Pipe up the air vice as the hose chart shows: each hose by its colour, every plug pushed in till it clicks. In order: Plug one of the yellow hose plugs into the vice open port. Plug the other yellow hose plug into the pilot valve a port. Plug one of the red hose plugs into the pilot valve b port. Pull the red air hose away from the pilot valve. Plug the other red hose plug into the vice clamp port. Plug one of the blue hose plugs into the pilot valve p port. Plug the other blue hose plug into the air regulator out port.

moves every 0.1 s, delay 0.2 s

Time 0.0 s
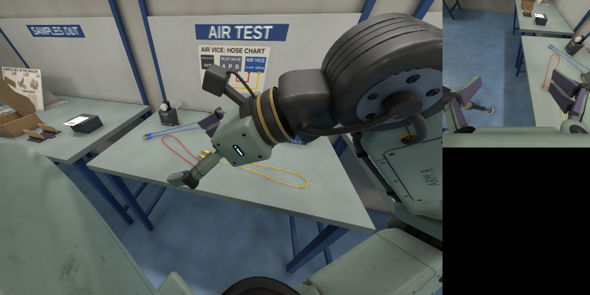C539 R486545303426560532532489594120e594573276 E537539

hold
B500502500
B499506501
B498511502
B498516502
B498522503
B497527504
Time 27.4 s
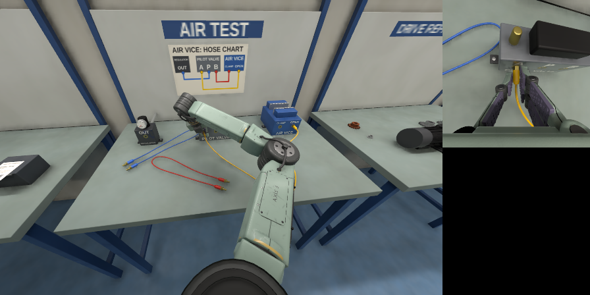C540 R477609411516584552596475511012e541577329 E511540

R500500502
R500500499
R500499497
R500499496
hold
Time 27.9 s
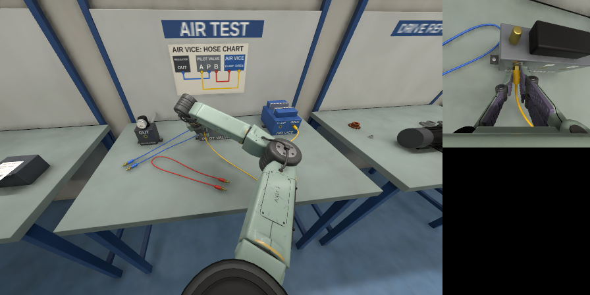C540 R478609410515582555596475510012e542577328 E511540

hold
R500499497499500500517
hold
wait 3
R500499496499501500500
hold
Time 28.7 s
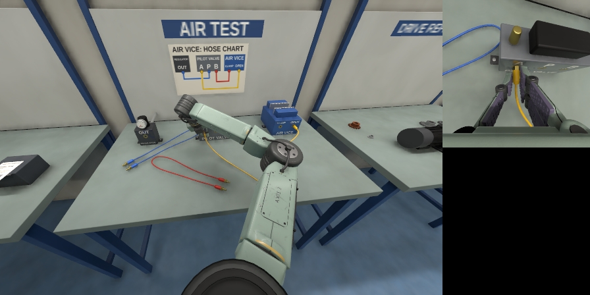C540 R478609410515582555596475511016e543577328 E511540

hold
hold
hold
R499497499
R498492497
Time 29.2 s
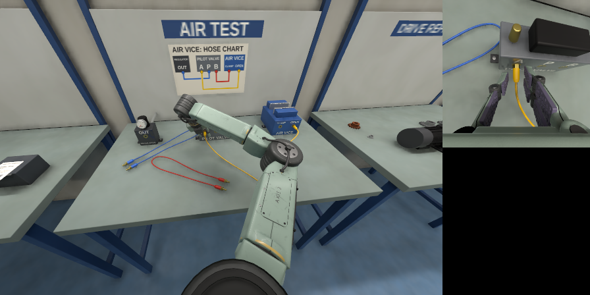C540 R478609409515582555596475510030e543577328 E511540

R498484492500502500500
R497477486500506500500
R497476483500511500500
R498481484500515500500e488480503
R501488484500518500500e489470500
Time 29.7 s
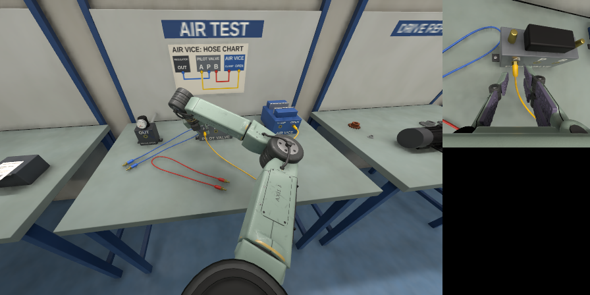C540 R476600404520582553597476501030e541572328 E511540

R503491483500519500500e491465497
R504493482500519500500e489464496
R505496482499519500500e489467495
R506497482499519500500e489475496
R506497482499519500500e490486499
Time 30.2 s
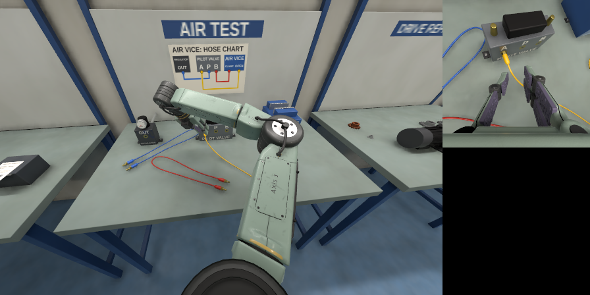C540 R478595394538582542590476465030e535554327 E511540

R506500482500519500500e491490500
R506501482500520500500e490485498
R506501482499519500500e492489498
R506501482499519500500
R508502482500519500500e495496500
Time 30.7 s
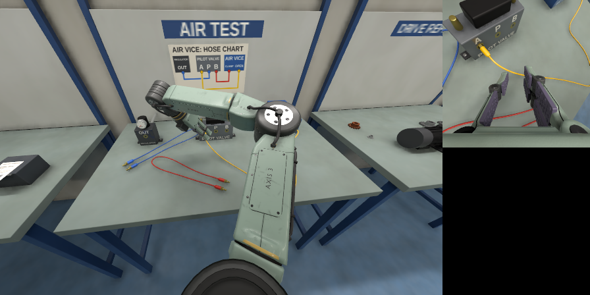C540 R481595384550582526573476436030e531547326 E511540

R508503482500519500500e495489497
R508503483500519500500e496491498
R508504483499519500500e497495499
R508505483499519500500e498495498
R508504482500519500500e499493497
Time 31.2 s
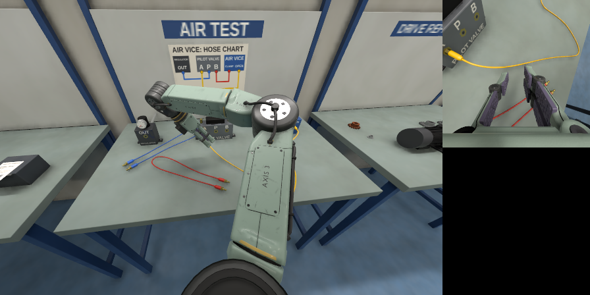C540 R485596375556582509549476416030e529544325 E511540

R508505483500519500500e501493497
R508506483500519500500e502495497
R508507484499519500500e503497497
R508508484499519500500
R508508484500519500500
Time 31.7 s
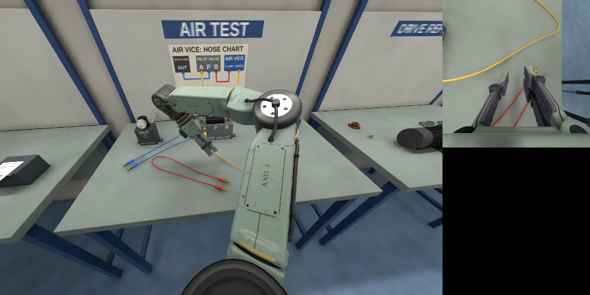C540 R489600366556582489516476404030e530541323 E511540

R508509484500519500500
R508510485500519500500
R507512486499519500500
R507513487499518500500
R506514489500516500500
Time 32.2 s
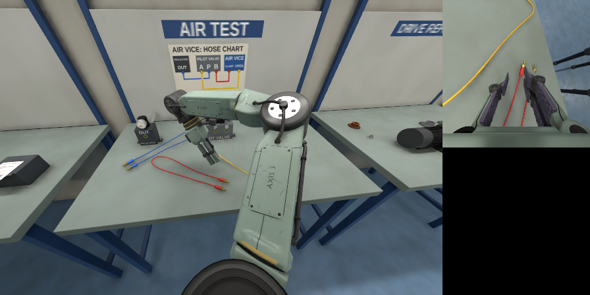C540 R494605358548582470481476405030e535542322 E511540

R504515492500513500500
R503514495500508500500
R501510498
R500504499
hold
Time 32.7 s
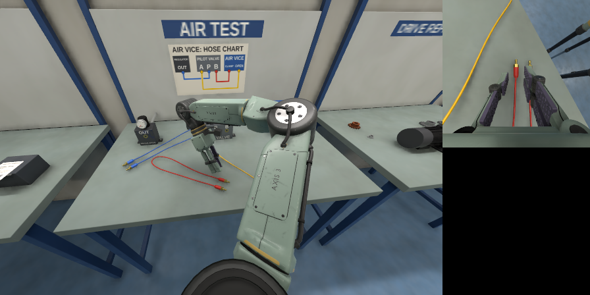C540 R496612354542582461463476410030e539545321 E511540

hold
R501504499
R502509497
R504516494
R505519493
R504517494
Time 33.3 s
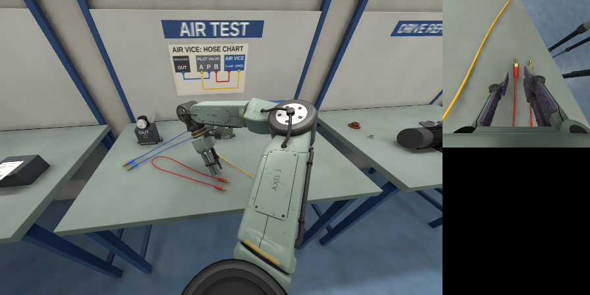C540 R496616352542582461463476410030e540546322 E511540

R503512495
R502508496
R502505498
hold
R500501500
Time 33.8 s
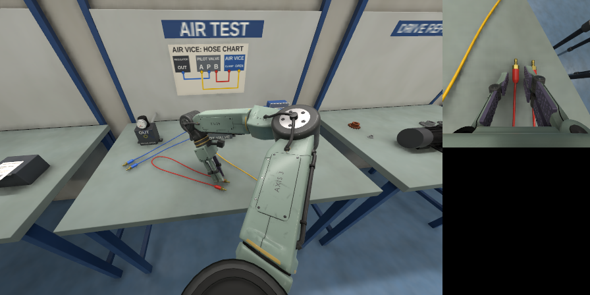C540 R498622350542582461463476410030e543549321 E511540

R500501500500500500470
hold
hold
hold
hold
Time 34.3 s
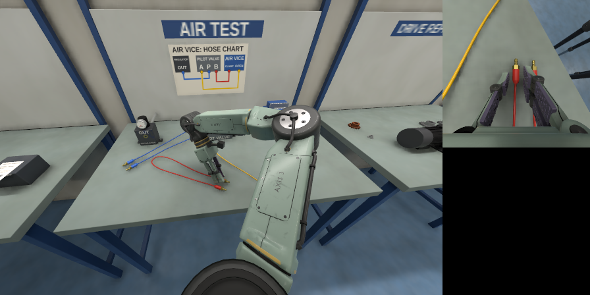C540 R498622350542582461463476410016e543549321 E511540

hold
hold
hold
R500499500
R500495501
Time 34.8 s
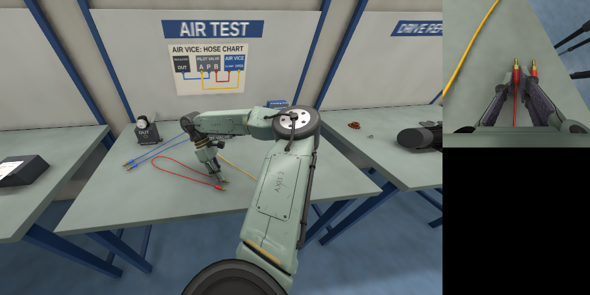C540 R498622350542582461463476410013e543549321 E511540

R500489502500499500500
R500483504500494500500
R501479506500490500500
R501478509500487500500
R501480510500487500500
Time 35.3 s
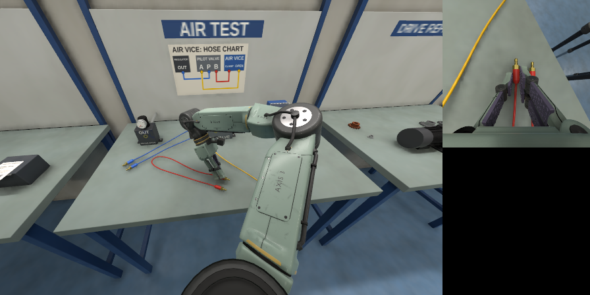C540 R498617351544582464468476408012e542545320 E511540

R500485507499491500500
R500490504500494499500
hold
R500499500
hold
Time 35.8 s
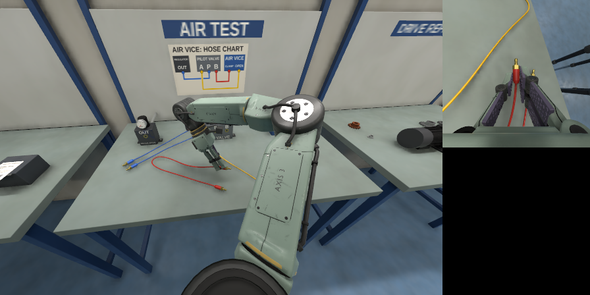C540 R499609355550582472485476404012e540542319 E511540

hold
R500495503500499500500
R501490505500496501500
R501487507500492501500
R502486508500487500500
R502486510500484499500
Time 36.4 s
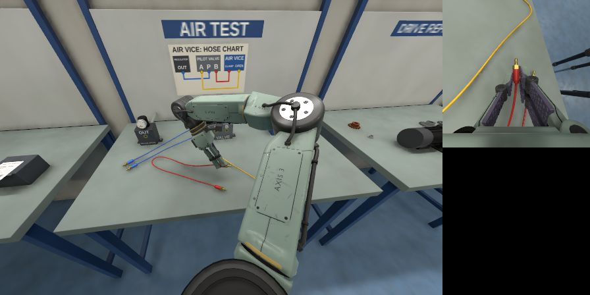C540 R499605357551582475491476403012e539540319 E511540

R503487512500482500500
R503488514500481500500
R504490515500481500500e504498497
R505492516500481500500
R505494517500481500500
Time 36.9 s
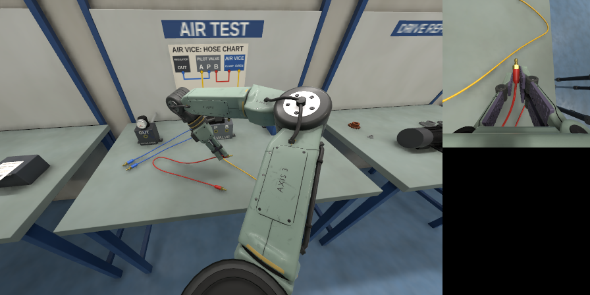C540 R500599362556582491519476405012e540537317 E511540

R504496517500482500500
R504497518500481500500
R505498518501481500500
R505499518501481501500
R504500518500481501500
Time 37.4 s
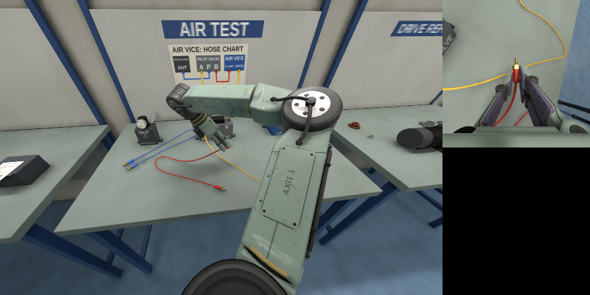C540 R503596373556582512554476419012e543537314 E511540

R504502518500481500500e514512498
R505503518500481500500e518519500
R505505517500482500500e517516498
R505505518500481500500
R504506518500481500500
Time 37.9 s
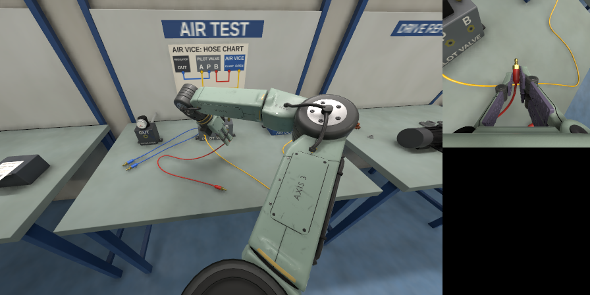C540 R506597382548583530578476443012e551542313 E511540

R504507517500481501500e518520496
R504508517500481501500e520525497
R504509517501482500500e517519495
R503509516501482500500
R502510516500481500500
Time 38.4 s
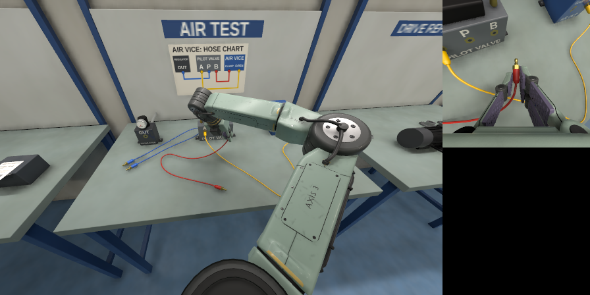C540 R508601392534583544593476474012e559551311 E511540

R502510516500481500500
R502511515500483500500
R502510514500485500500
R501508512500490500500
R500507510500494501500
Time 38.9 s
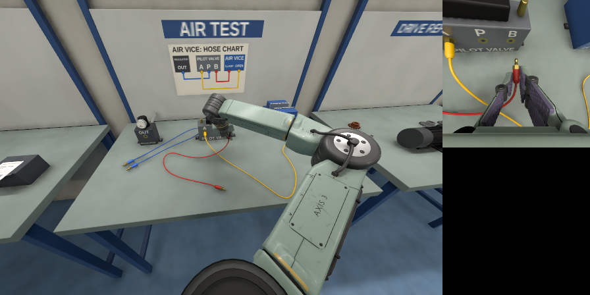C540 R509607400518583553597475505012e565557308 E511540

R499505506
hold
hold
hold
R500499504
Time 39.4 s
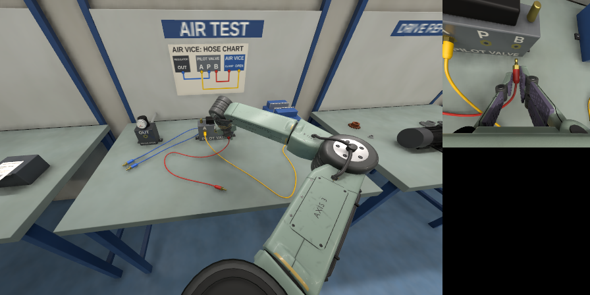C540 R509609403515583554597476511012e566559308 E511540

R499499510
R498500513
R498500514500499500500
R498499512
R499499510
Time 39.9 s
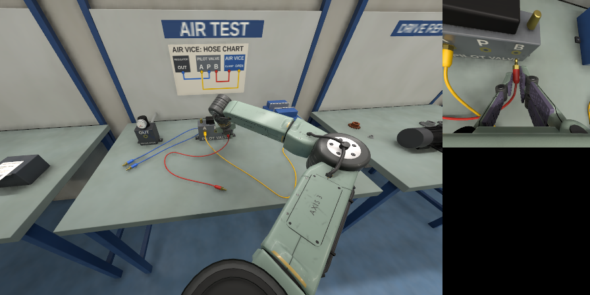C540 R508609409514584553596476512012e563560311 E511540

R499500509
R498501509
R498500510
R498500510501500500500
R498500510
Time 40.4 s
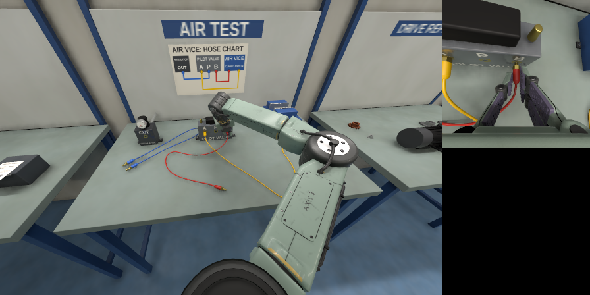C540 R508609413514584552596476511012e560561314 E511540

R498500512
hold
hold
R499499505
R500499502
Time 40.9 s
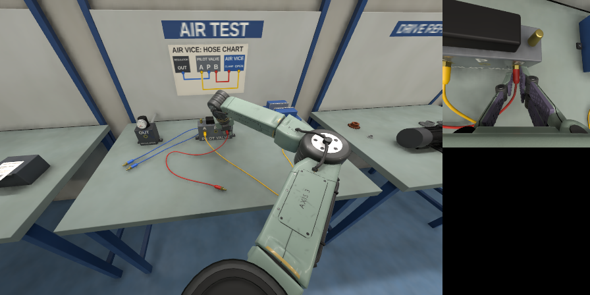C540 R507609414515585551596476511012e558561316 E511540

R500499499
R500499497
R500499496
hold
hold
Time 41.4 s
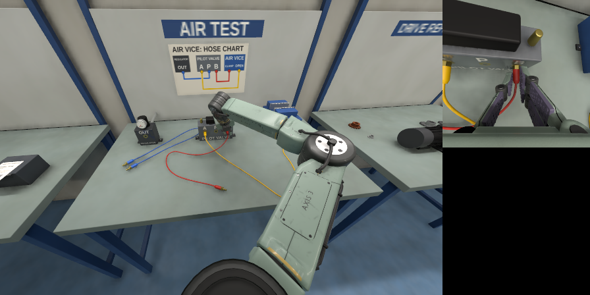C540 R508609413514583554596476511012e560561314 E511540

R499499497499500500517
hold
hold
hold
hold
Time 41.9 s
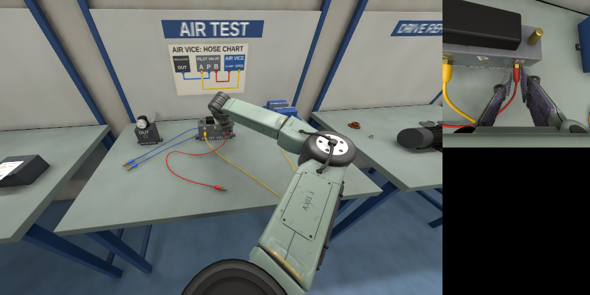C540 R507609413514583554596476511025e560561314 E511540

hold
R500497498
R499492496
R497484492500502500500
R494476486500506500500
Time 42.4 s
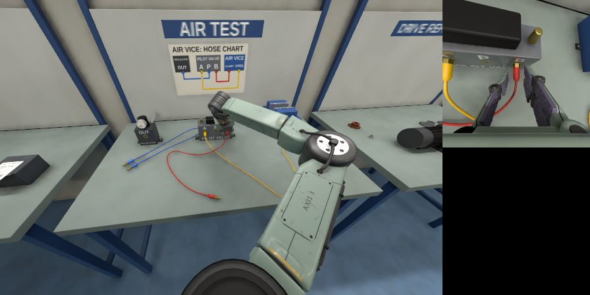C540 R507607412514583553596476511030e560560313 E511540

R493475481500511500500
R494481480500515500500
R494487481500518500500
R494492480500519500500
R494494479500520499500
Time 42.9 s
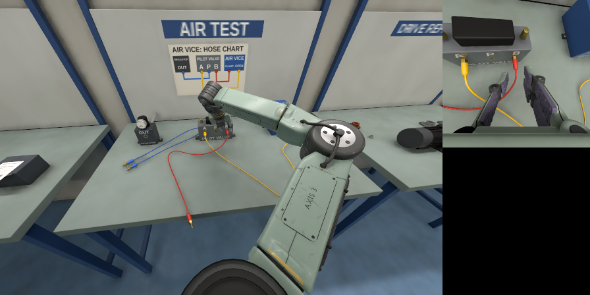C540 R504596403525583550597477490030e557551313 E511540

R495496479499520499500
R494498478499519500500
R495499478500519500500
R496499478500519500500
R495500478500520500500
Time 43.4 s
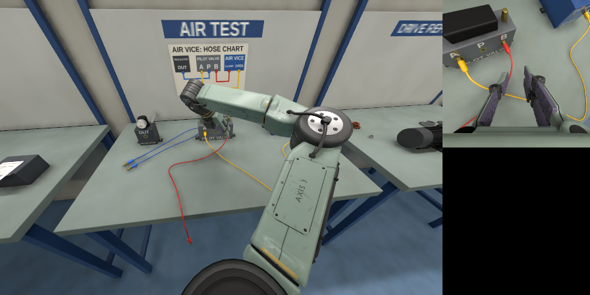C540 R501594390543583536585477453030e550546316 E511540

R495502478499520500500
R495503478499519500500
R495503478500519500500
R494503478500519499500
R495503479499519499500
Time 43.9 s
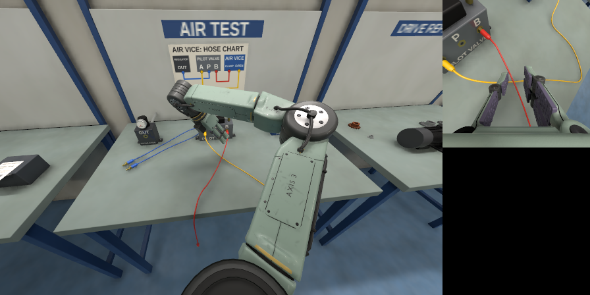C540 R498595379552583521566477428030e544545319 E511540

R495504480499519500500e488490501
R496504480500519500500e490490500
R495504479500519500500e492494501
R495506479499519500500e494496501
R496505479499520500500e495495500
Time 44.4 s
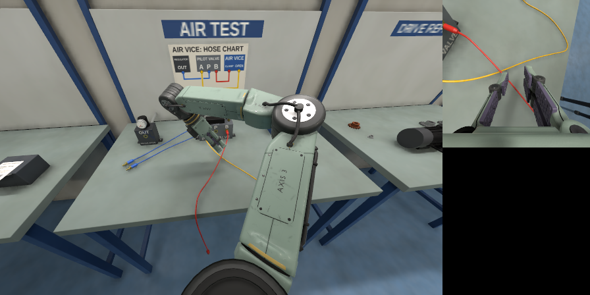C540 R495598366556583499533477409030e539542320 E511540

R496505479500519500500e497496499
R497506480500519500500e499498499
R497508481500519500500e501501500
R497509481499519500500e502502500
R497511480499519500500e504503500
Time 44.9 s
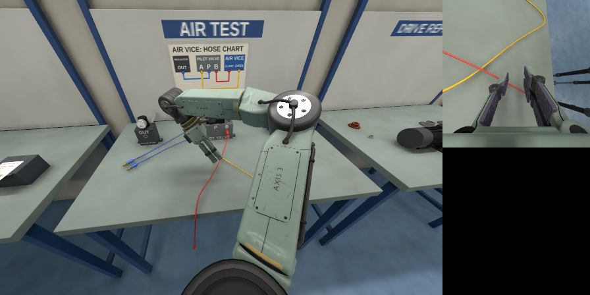C540 R493601355553583480498477403030e537540320 E511540

R497511481500519500500
R497513483500518500500
R498515485500517501500
R499516488500513501500
R499515492500507500500
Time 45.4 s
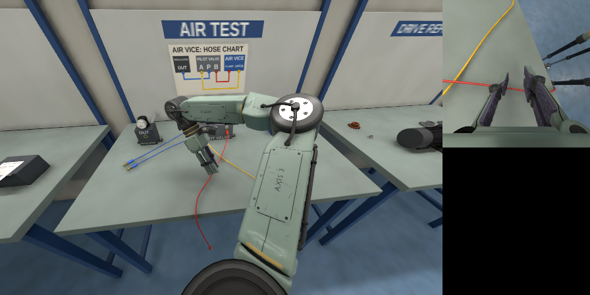C540 R492608347544583465469477408030e540542320 E511540

R500511496499503500500
R500505499
hold
hold
hold
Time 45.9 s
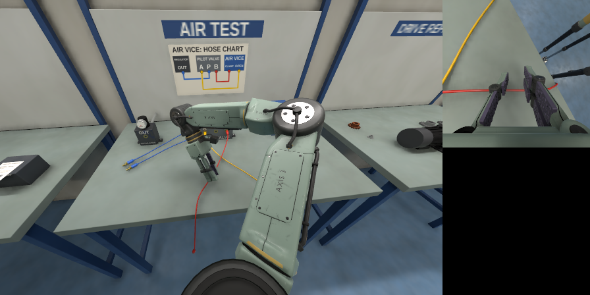C540 R492612344541582461463476410030e541544320 E511540

hold
hold
hold
hold
hold
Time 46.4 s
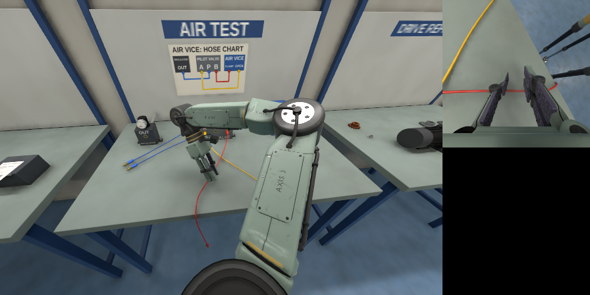C540 R492612345541582461463476410030e541544320 E511540

hold
hold
hold
hold
hold
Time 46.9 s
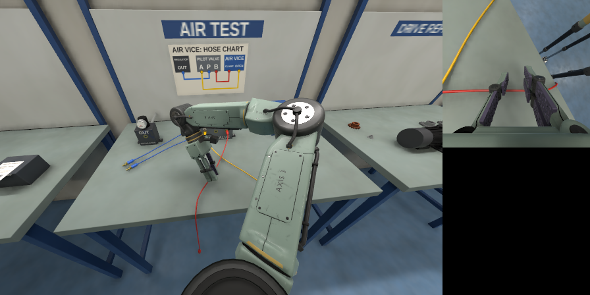C540 R492612345541582461463476410030e541544320 E511540

hold
hold
hold
hold
hold
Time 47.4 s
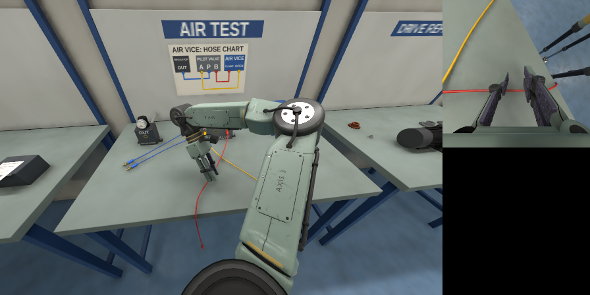C540 R492612345541582461463476410030e541544320 E511540

hold
hold
hold
hold
hold
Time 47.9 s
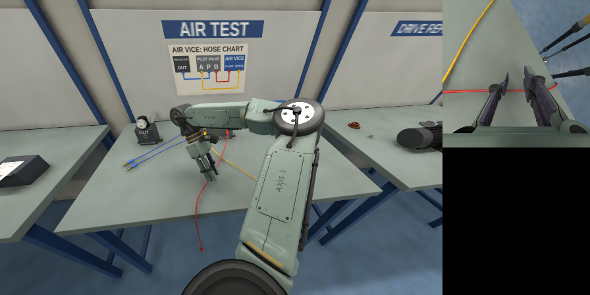C540 R492612345541582461463476410030e541544320 E511540

hold
hold
hold
hold
hold
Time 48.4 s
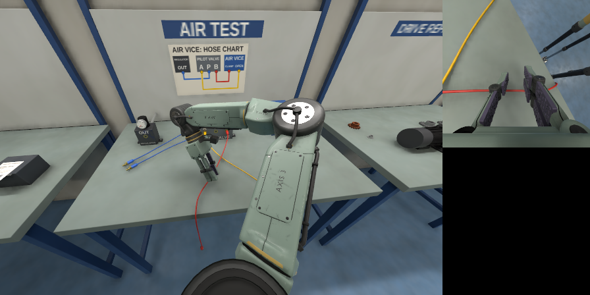C540 R492612345541582461463476410030e541544320 E511540

hold
hold
hold
hold
hold
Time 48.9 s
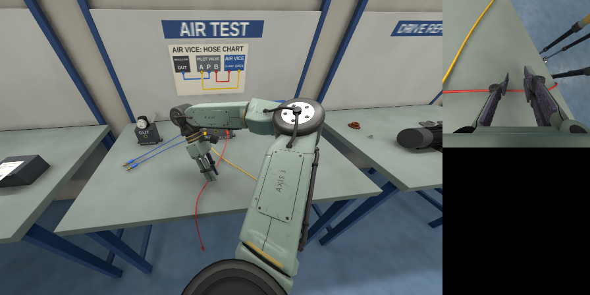C540 R492612345541582461463476410030e541544320 E511540

hold
hold
hold
hold
hold
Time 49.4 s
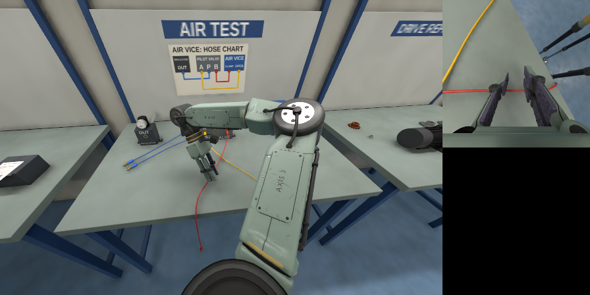C540 R492612345541582461463476410030e541544320 E511540

hold
hold
hold
hold
hold
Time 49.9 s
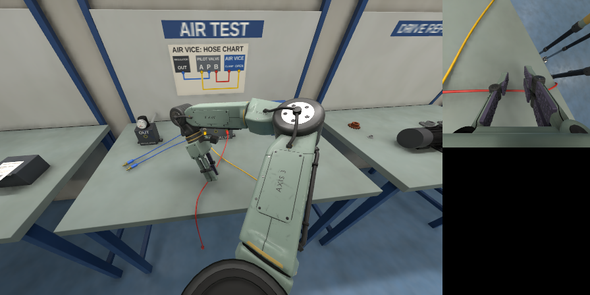C540 R492612345541582461463476410030e541544320 E511540

hold
hold
hold
hold
hold
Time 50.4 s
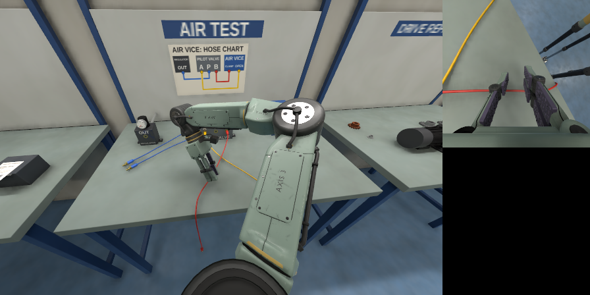C540 R492612345541582461463476410030e541544320 E511540

hold
hold
hold
hold
R498499498501498500500
R497497495501496501500
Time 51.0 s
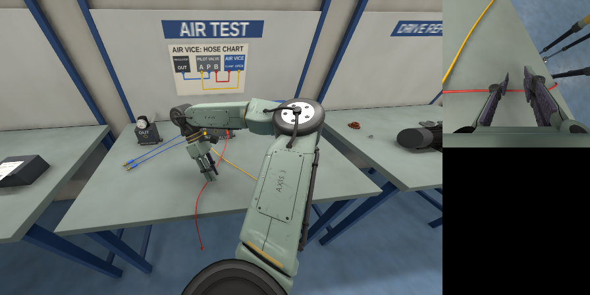C540 R492612345541582461463476410030e541544320 E511540

R496496493501492502500
R495497492502487502500
R494497491502484503500
R494497491502482503500
R495497492502482504500e505499496
